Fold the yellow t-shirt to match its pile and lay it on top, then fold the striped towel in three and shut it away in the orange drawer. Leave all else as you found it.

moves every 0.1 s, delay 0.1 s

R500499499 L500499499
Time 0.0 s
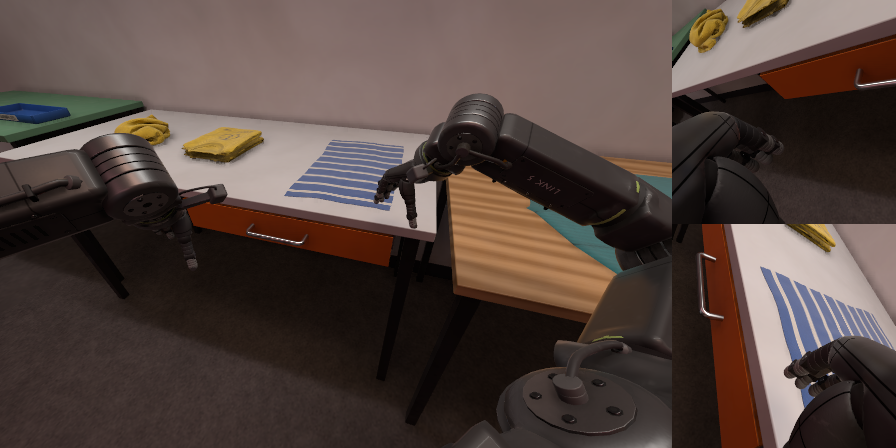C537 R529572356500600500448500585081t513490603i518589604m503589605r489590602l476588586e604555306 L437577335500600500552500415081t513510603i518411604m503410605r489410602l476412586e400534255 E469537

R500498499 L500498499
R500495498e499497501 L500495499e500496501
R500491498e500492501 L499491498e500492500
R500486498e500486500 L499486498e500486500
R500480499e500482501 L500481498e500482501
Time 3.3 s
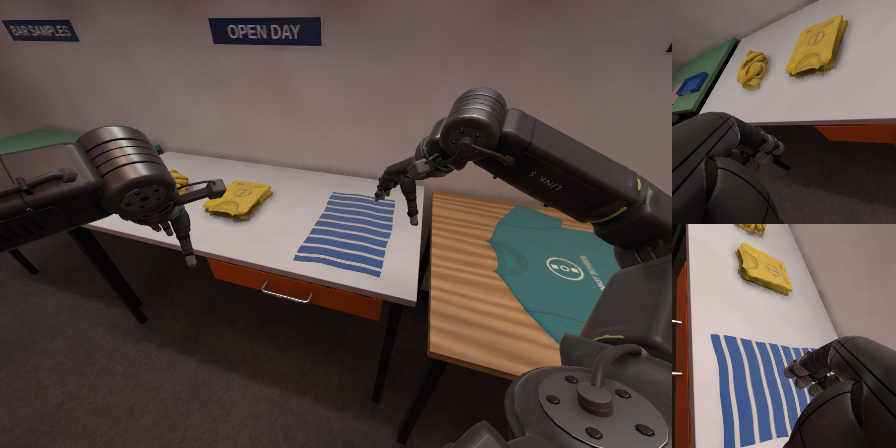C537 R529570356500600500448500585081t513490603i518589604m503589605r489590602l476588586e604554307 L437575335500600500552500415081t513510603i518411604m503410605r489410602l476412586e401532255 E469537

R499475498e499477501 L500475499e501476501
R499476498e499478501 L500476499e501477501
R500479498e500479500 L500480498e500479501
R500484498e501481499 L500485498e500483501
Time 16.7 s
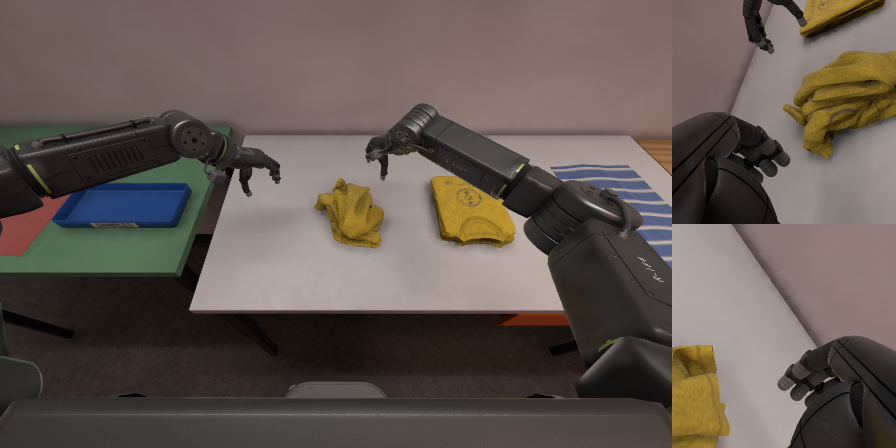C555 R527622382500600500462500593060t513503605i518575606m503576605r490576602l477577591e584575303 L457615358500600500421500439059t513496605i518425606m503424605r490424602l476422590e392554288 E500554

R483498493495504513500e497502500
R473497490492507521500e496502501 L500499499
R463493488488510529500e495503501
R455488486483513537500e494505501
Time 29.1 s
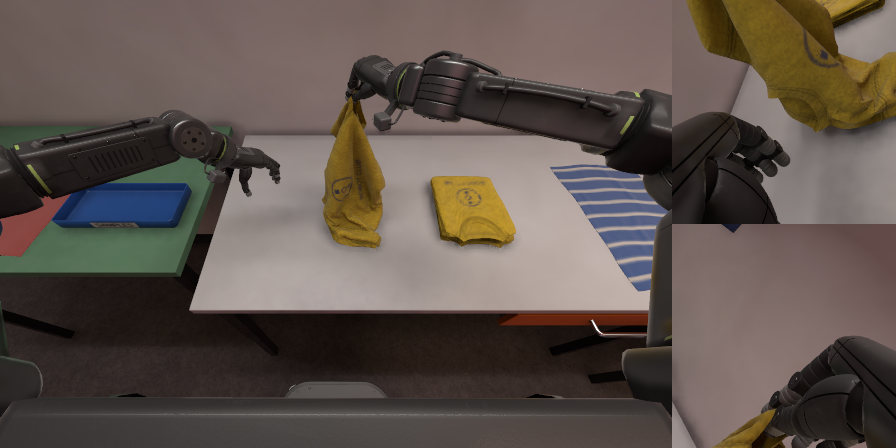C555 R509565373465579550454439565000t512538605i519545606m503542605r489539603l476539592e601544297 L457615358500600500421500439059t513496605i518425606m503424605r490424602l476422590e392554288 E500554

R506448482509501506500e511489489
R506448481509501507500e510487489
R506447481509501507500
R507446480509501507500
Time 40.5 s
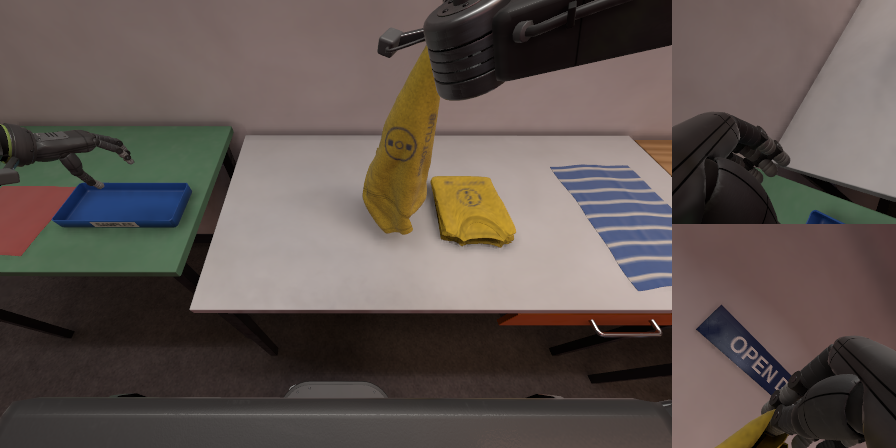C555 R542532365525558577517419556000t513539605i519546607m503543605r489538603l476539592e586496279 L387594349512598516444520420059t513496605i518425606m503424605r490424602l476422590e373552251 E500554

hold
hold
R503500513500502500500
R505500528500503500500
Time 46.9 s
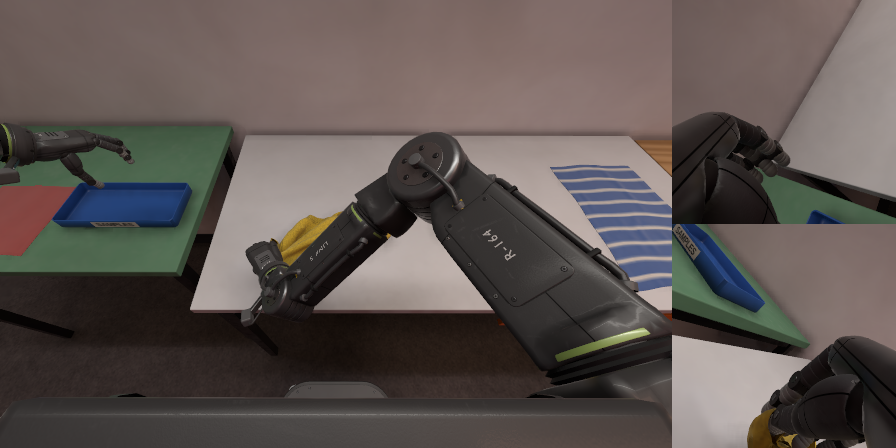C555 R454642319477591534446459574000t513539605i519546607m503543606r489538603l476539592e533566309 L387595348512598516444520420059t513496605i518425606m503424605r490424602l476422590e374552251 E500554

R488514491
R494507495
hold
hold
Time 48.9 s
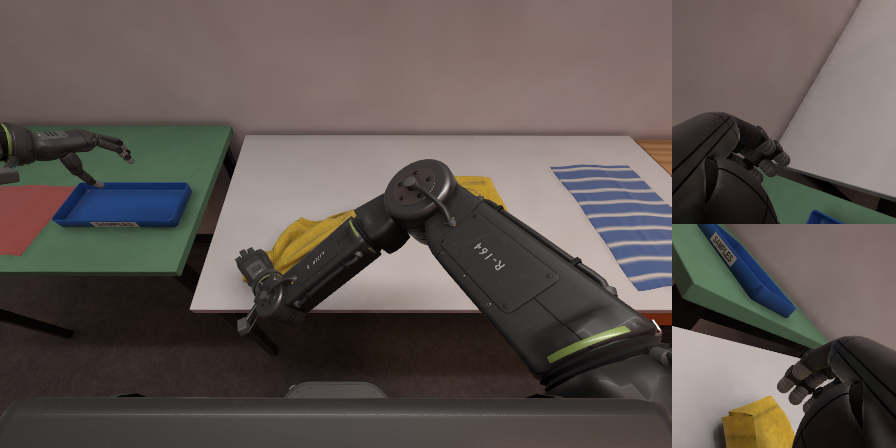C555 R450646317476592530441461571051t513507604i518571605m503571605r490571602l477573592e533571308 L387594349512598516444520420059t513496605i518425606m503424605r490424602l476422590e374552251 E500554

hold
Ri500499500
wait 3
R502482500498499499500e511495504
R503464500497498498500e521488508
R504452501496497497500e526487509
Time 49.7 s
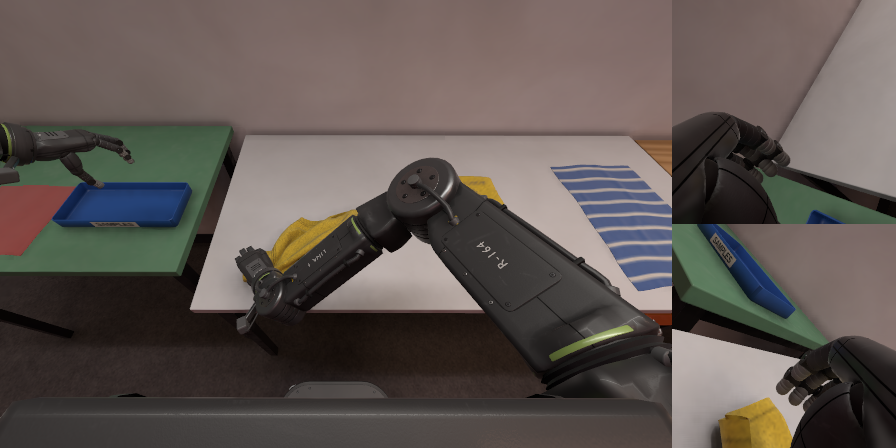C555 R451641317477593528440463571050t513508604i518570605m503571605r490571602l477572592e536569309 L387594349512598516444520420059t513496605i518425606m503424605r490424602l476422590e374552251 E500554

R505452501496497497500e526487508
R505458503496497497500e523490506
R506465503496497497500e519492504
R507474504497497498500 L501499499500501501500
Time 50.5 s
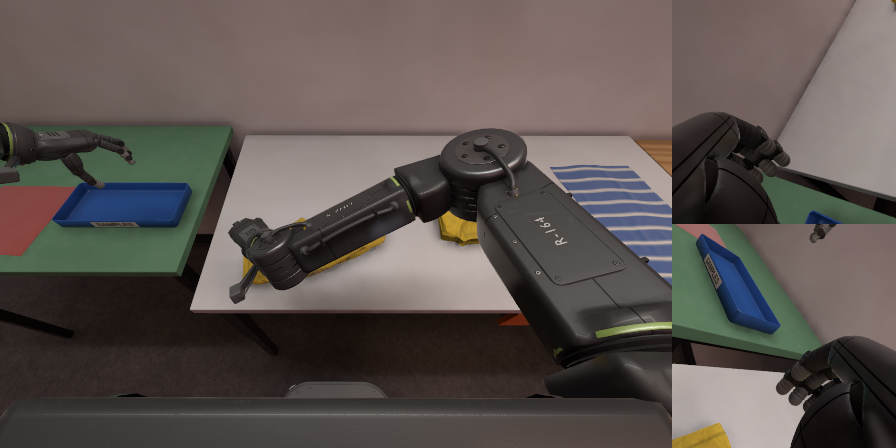C555 R456620320481596521434472570050t513508604i518570605m503571605r490571602l477572592e550561313 L388595349511598515441519421059t513496605i518425606m503424605r490424602l476422590e374552252 E500554

R517486505498498498500 L504500498499503502500
R518487506 L505500499499503502500
R520488506499499499500 L505500500499502501500
R522488507499499499500e521483500 L505501499498502501500
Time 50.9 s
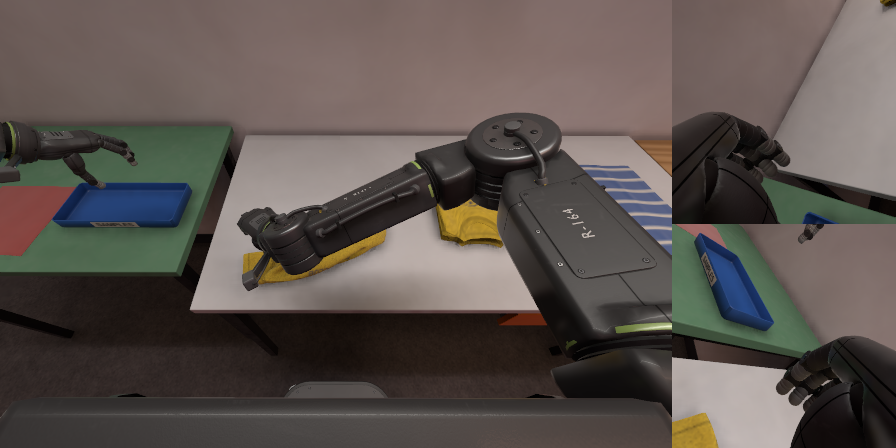C555 R462615322482597519433474569050t513508604i518570605m503571605r490571602l477572592e557556313 L389595348510599513438516423059t513496605i518425606m503424605r490424602l476422590e374552253 E500554

R524488508499498498500 L506501499498503501500
R526488508 L506501499498503502500
R528489509498499498500 L507501499499503502500
R530490509498499499500 L507502499499503502500
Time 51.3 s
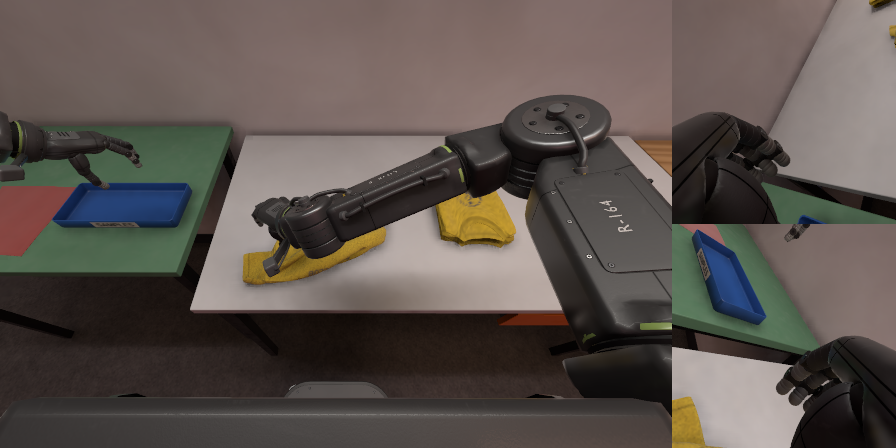C555 R470612325484597517431476568050t513508604i518570605m503571605r490571602l477572592e565550313 L390596348508599510435513425059t513496605i518425606m503424605r490424602l476422590e374552254 E500554

R532490510498499499500 L508502499499503501500
R534491511499498499500e531483491 L509502499499503501500
R536491512499498498500 L509502499499503501500e501501505
R537491512499498498500 L509502498499503502500e501500505
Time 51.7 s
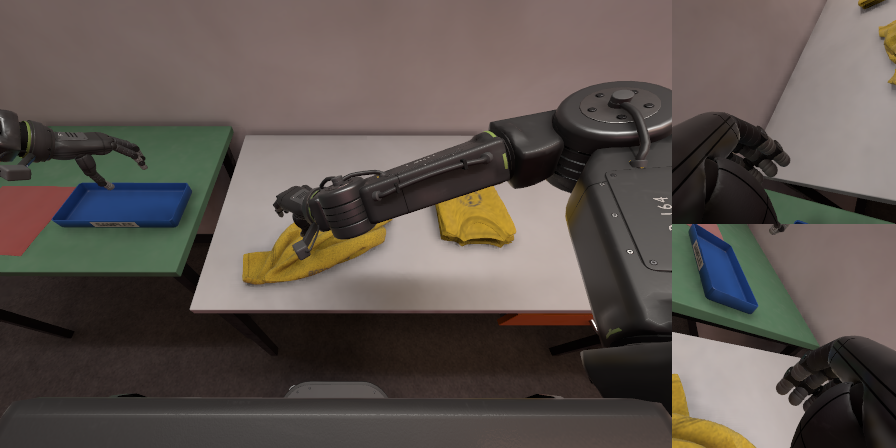C555 R482608329485598515429479567050t513508604i518570605m503571605r490571602l477572592e577544310 L393597348507599509432512427059t513496605i518425606m503424605r490424602l476422590e374552255 E500554

R538491512498499498500 L509503498499503502500e501498506
R540493512 L510504498498502502500
R542493514499499499500 L511504499498502501500
R544493515499499499500 L511504499499503501500
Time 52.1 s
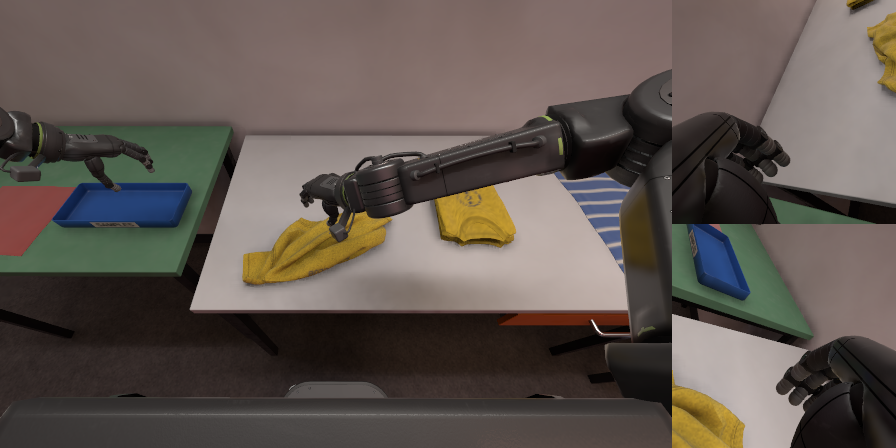C555 R495606334486598513428481567050t513508604i518570605m503571605r490571602l477572592e588540304 L395599348506600507430509429059t513496605i518425606m503424605r490424602l476422590e375552257 E500554

R545493515498498498500 L512504499499503501500
R547493516 L512504499499503501500
R548494517499499498500 L512504499499503501500
R551494518499499498500e525490477 L512504499499503502500
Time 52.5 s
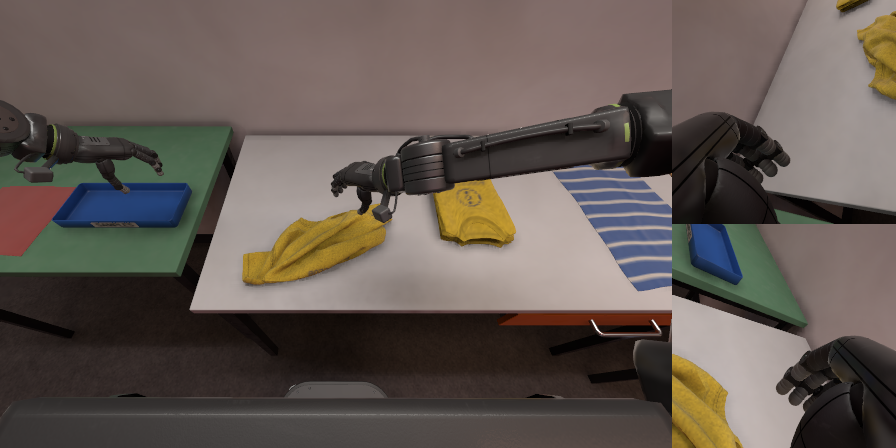C555 R511604340488599511426483565050t513508604i518570605m503571605r490571602l477572592e599534296 L399600348505600505427507432059t513496605i518425606m503424605r490424602l476422590e375552258 E500554

R552495518499499498500e526499477 L513505499499503502500
R554496518498499499500e530510475 L514505499498503502500
R555496519499499499500e529519476 L514505499498503501500
R557497518499498498500e527523476 L514505499499503501500
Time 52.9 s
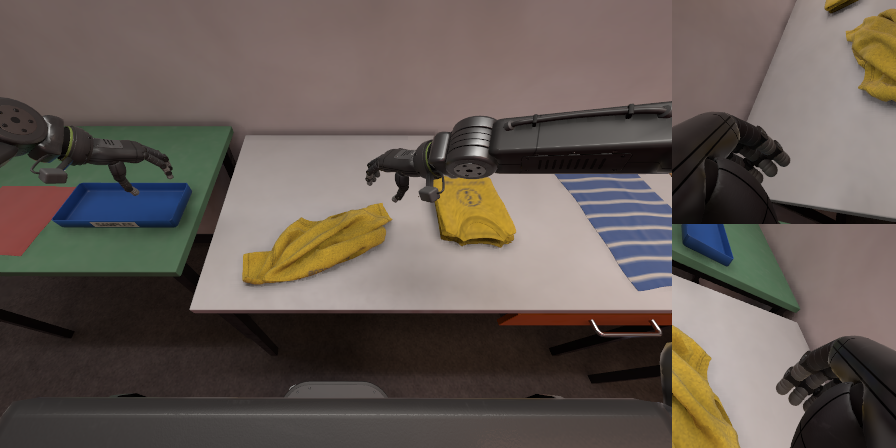C555 R530602347489599509425486565050t513508604i518570605m503571605r490571602l477572592e609536287 L403603348503600503425504434059t513496605i518425606m503424605r490424602l476422590e376553260 E500554

R559497518499498498500 L514505499499503501500
R560498519499498498500 L515506498499503501500
R561498520499498499500 L515506498499503501500
R562499521499498498500 L515506499499502501500
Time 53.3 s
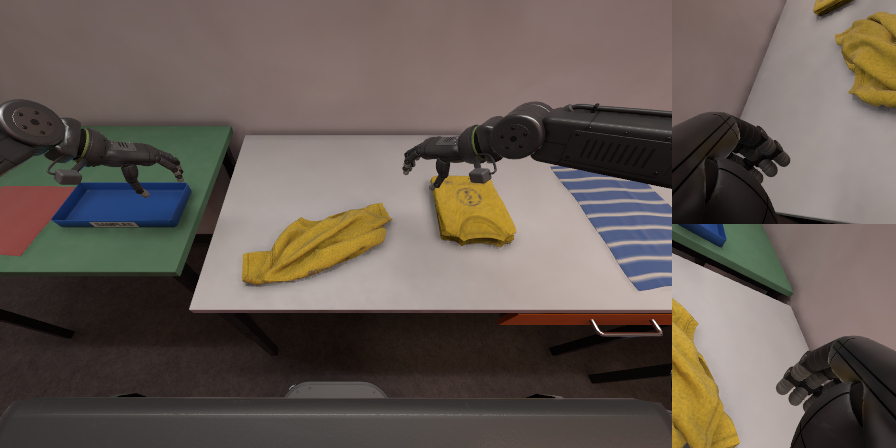C555 R551601355491599508424488563050t513508604i518570605m503571605r490571602l477572592e617543280 L408604348502600501422502437059t513496605i518425606m503424605r490424602l476422590e376553262 E500554

R560499520499498498500e506509492 L514506499499502502500
R542499513e502505498 L510504499499502501500
R521499506
hold
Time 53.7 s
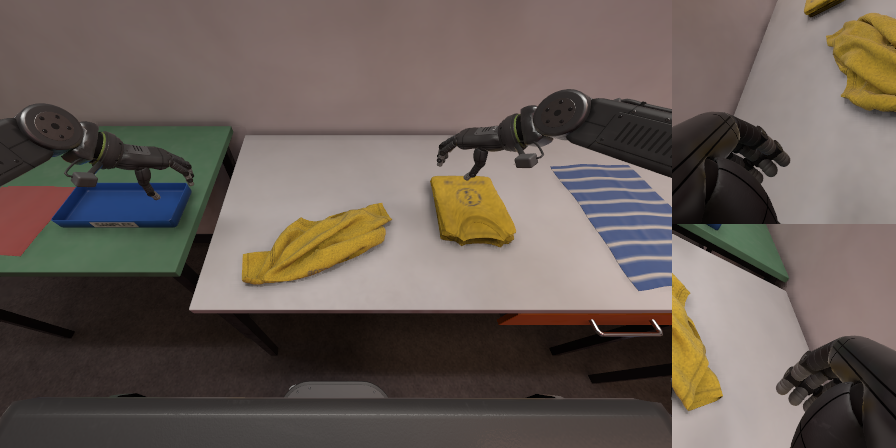C555 R567601360492599506422490562050t513508604i518570605m503571605r490571602l477572592e618546277 L412606348500600500421500439059t513496605i518425606m503424605r490424602l476422590e376553264 E500554

hold
hold
hold
hold
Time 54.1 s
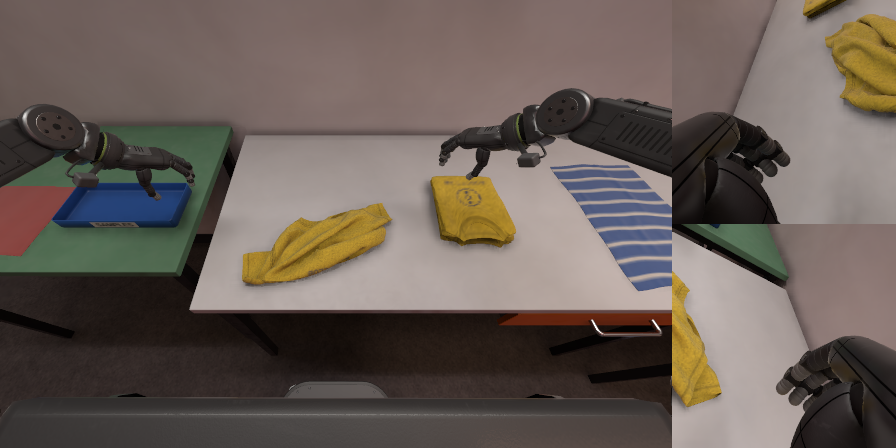C555 R567601360492599507422490562050t513508604i518570605m503571605r490571602l477572592e618546277 L412607348500600500421500439059t513496605i518425606m503424605r490424602l476422590e377553264 E500554

hold
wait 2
R479505499499502500500t500504500i500498500m500499500r500497500l500498500
R459510500498504499500t500514499i500493499m500496499
R446515500498506499500t500505500i500498500m500499500
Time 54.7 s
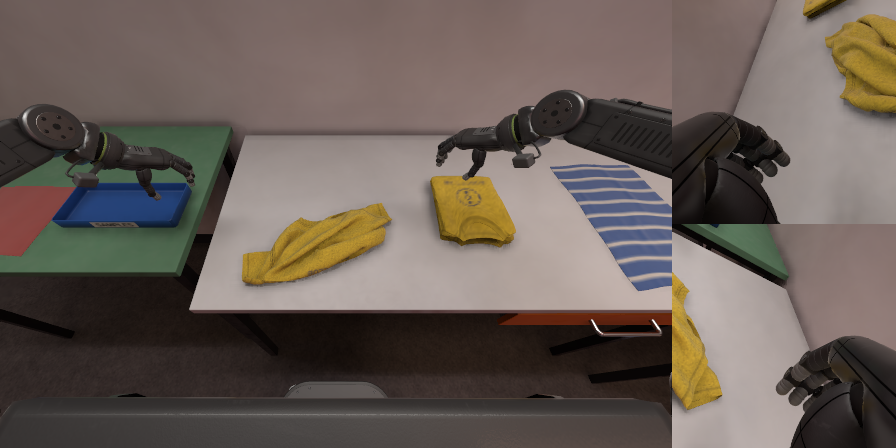C555 R561603360493600506424491564044t513512604i518568605m503569605r490569602l477571592e616545280 L412606348500600500421500439059t513496605i518425606m503424605r490424602l476422590e376553264 E500554

R444516501499506498500t500499500m500499500e474485530
R447517500499506499500t500494501
R450517500499505499500e470491530
R454518499499505499500e471500528
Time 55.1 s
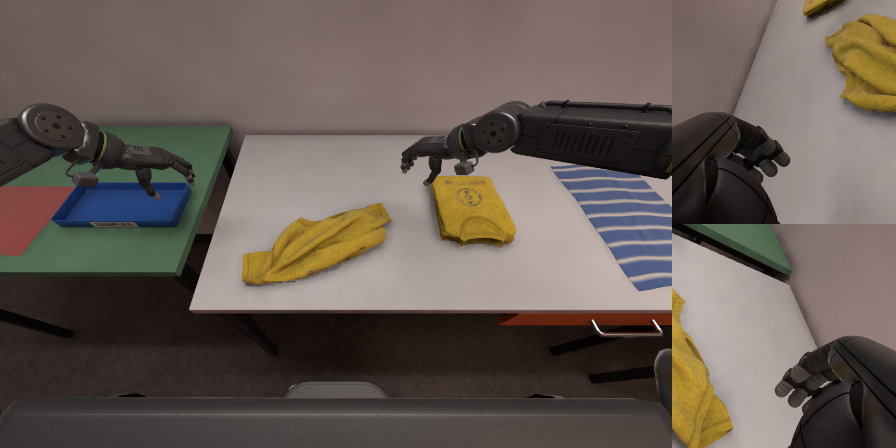C555 R542609361495600504428494569045t513511605i518568605m503569605r490569602l477570592e607540291 L412606348500600500421500439059t513496605i518425606m503424605r490424602l476422590e377553264 E500554

R457519499499506498500e471503526
R461520499499506499500e470505525
R464521499499506499500
R469521499499506499500
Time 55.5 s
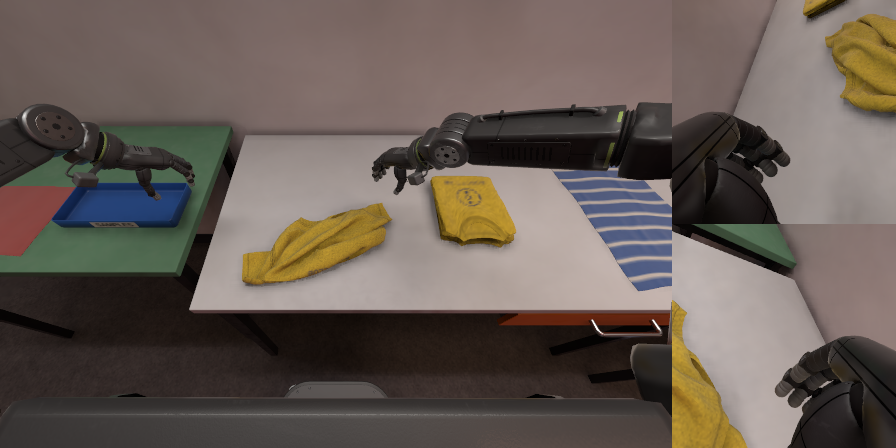C555 R528617361498600502433497574045t513510605i518568605m503569605r490569602l477570592e597542299 L412607348500600500421500439059t513496605i518425606m503424605r490424602l476422590e377553264 E500554

R472521498499506499500
R477522499499506499500
R480523499499506499500
R484524499499504499500
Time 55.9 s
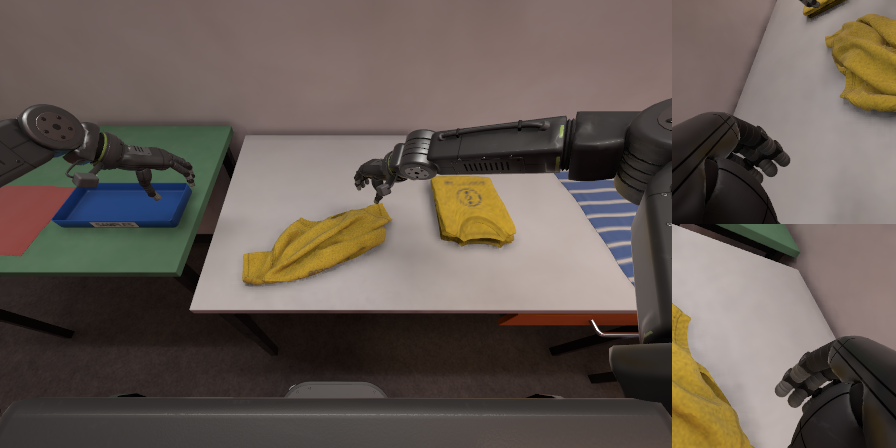C555 R519625361499600500439499579045t513510605i518568605m503569605r490569602l477570592e589547305 L412607348500600500421500439059t513496605i518425606m503424605r490424602l476422590e377553264 E500554

R486525499
R489526499e483516508
R490527499e484518507
R492527499 Le501499503
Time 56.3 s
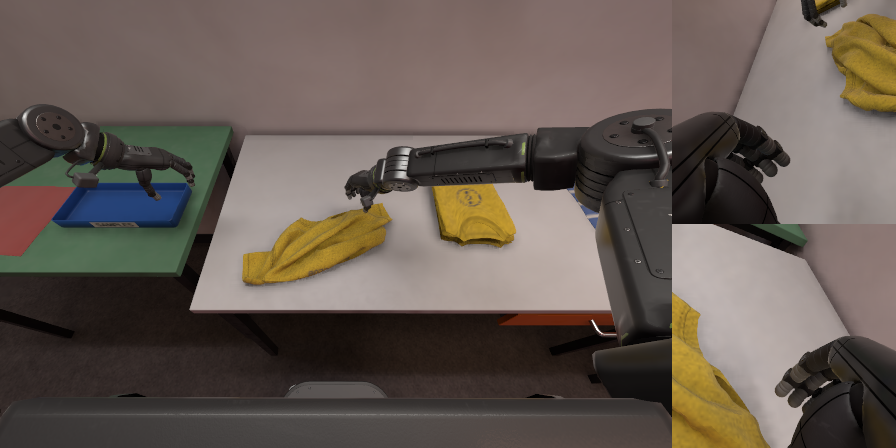C555 R514634361500600500440500580045t513510605i518568605m503569605r490569602l477570592e584553307 L412607348500600500421500439059t513496605i518425606m503424605r490424602l476422590e377553264 E500554

R495527499
R497518499
hold
hold
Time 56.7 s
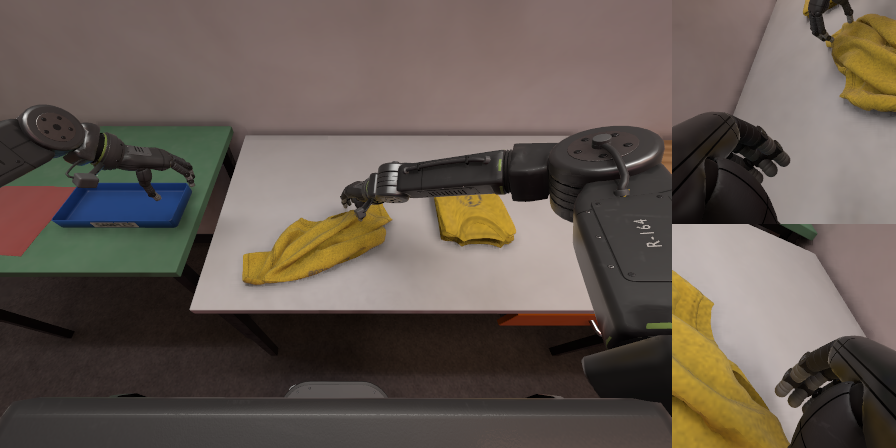C555 R512642361500600500440500580045t513510605i518568605m503569605r490569602l477570592e581558308 L412607348500600500421500439059t513496605i518425606m503424605r490424602l476422590e377553264 E500554

hold
hold
hold
R502499499
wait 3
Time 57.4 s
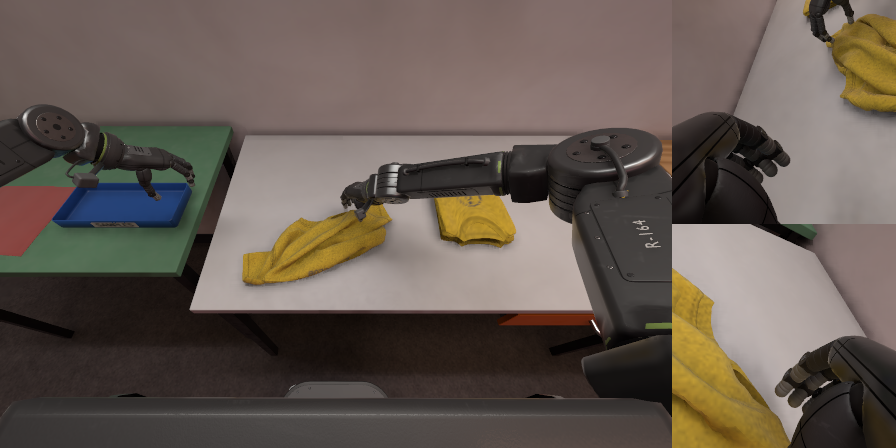C555 R512642361500600500440500580045t513510605i518568605m503569605r490569602l477570592e581558308 L412607348501600500421500439059t513496605i518425606m503424605r490424602l476422590e377553264 E500554

R502508497
R504518495
R504525494
R504525495
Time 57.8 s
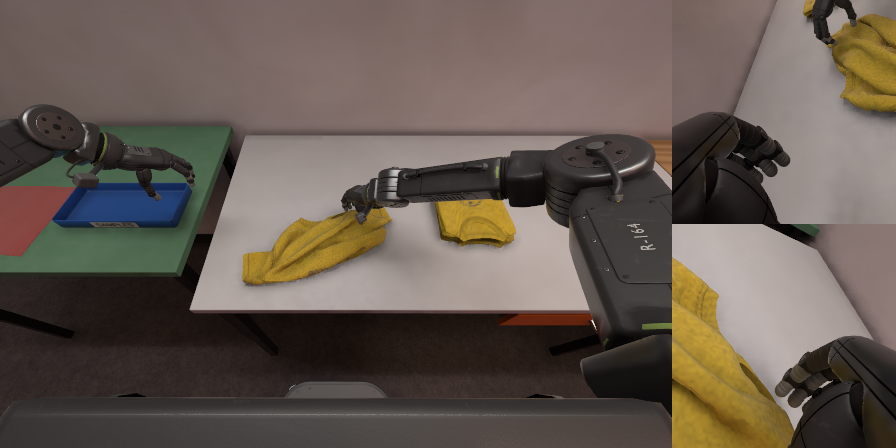C555 R513647360500600500440500580045t513510605i518568605m503569605r490569602l477570592e581562307 L412607348501600500421500439059t513496605i518425606m503424605r490424602l476422590e377553264 E500554

R503517496
hold
hold
hold
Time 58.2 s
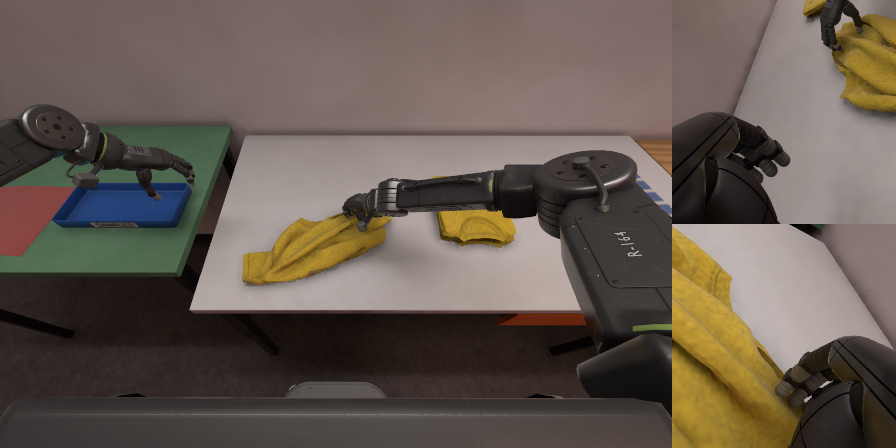C555 R514651359500600500440500580045t513510605i518568605m503569605r490569602l477570592e581566307 L412607348501600500421501439059t513496605i518425606m503424605r490424602l476422590e377553264 E500554

hold
Rt500503500i500497500m500497500r500497500l500498500
Rt500505500i500495500m500495500r500495500l500497500
Ri500495500m500495500r500495500
Rt500505500i500495500m500495500r500495500l500497500
Rt500505500i500495500m500495500r500495500l500497500
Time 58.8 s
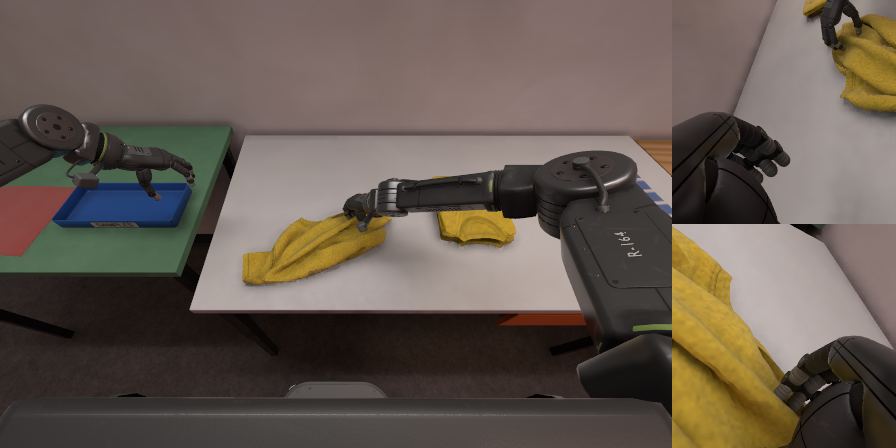C555 R514651359500600500440500580035t513515605i518563605m503563605r490563602l477567592e581566307 L412607348501600500421500439059t513496605i518425606m503424605r490424602l476422590e377553264 E500554

Ri500495500m500495500r500495500
Rt500505500i500495500m500495500r500495500l500497500
Rt500505500i500495500m500495500r500495500l500497500
Rt500505500i500495500m500495500r500495500
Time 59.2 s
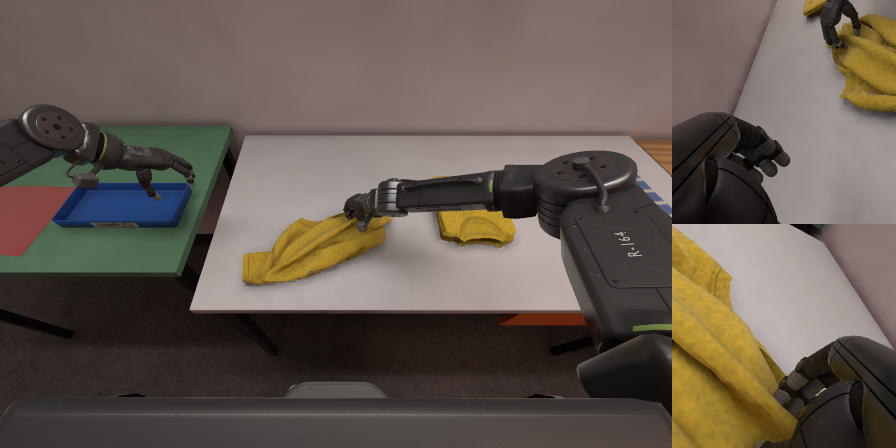C555 R514651359500600500440500580024t513521605i518556605m503557605r490557602l477563592e581566307 L412607348501600500421500439059t513496605i518425606m503424605r490424602l476422590e377553264 E500554

R501494499t500505500i500495500m500495500r500495500l500497500
R501482498500501500500t500505500i500495500m500495500r500495500l500497500
R502469496t500506500i500495500m500495500r500495500l500496500
R502463494500502500500t500506500i500495500m500495500r500495500l500496500
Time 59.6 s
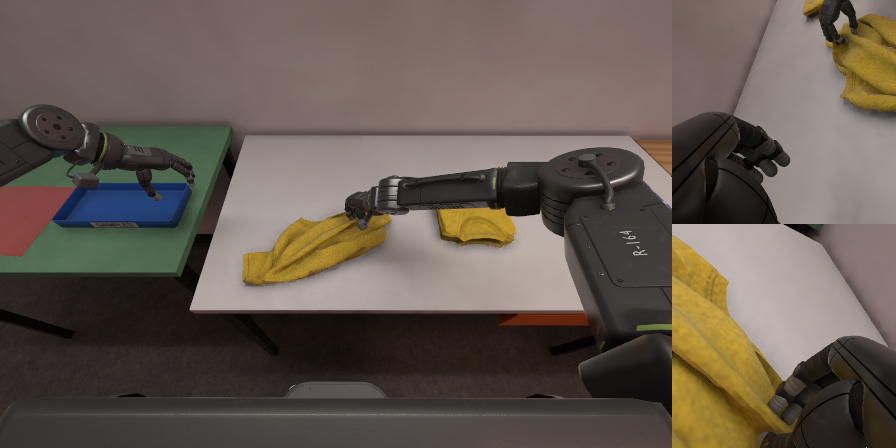C555 R514646359500600500441500581012t513526605i518550605m503551605r490551602l477560592e583563307 L412607348501600500421500439059t513496605i518425606m503424605r490424602l476422590e377553264 E500554

R502464493500502500500t500506500i500494500m500495500r500495500l500496500e509476499
R503467492500502500500t500506500i500494500m500495500r500495500l500495500e509477498
R503471491500502500500t499506500i500494500m500495500r500494500l500494500
R504475489t500506498i500496499m500498499l500492500
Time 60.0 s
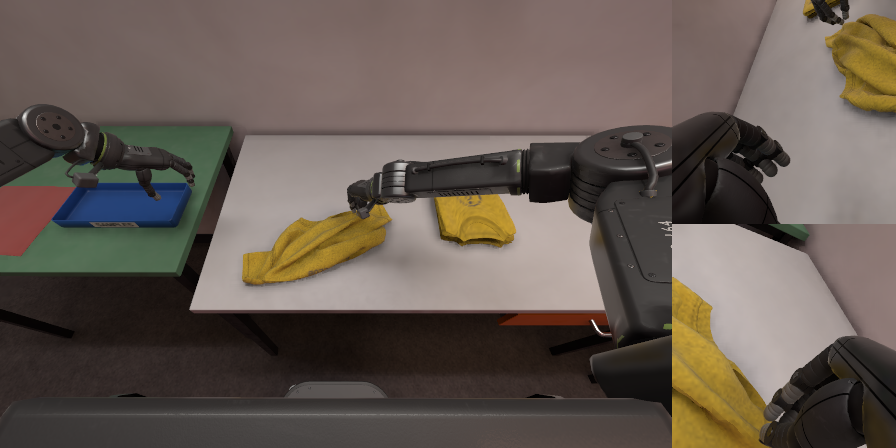C555 R515634357500600501443500582000t513533605i518544606m503545605r490545603l477554592e587555306 L412607348501600500421501439059t513496605i518425606m503424605r490424602l476422590e377553264 E500554

R504478487500502500500t502524489i499486494m500493497l500490500
R504480484t504532482i498481491m501490495
R504483481499502500500t508542468i497476485m501487493
R505485477499502500500t507531480i497484491m501490495
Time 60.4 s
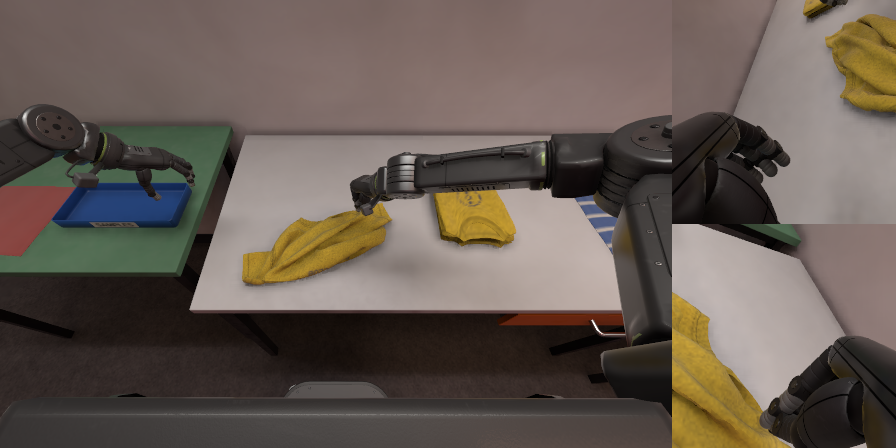C555 R516627352500600501445500583000t511542602i518537604m504543605r490542602l477544592e591551304 L412607348501600500421501439059t513496605i518425606m503424605r490424602l476422590e377553264 E500554

R505487473500502500500t506527483i498486492m500490495
R506488469500502500500t509535472i497480487m501487492e514495491
R506490465500502500500t509533474i498481488m501487493e513496491
R506493462499502500500e515498490
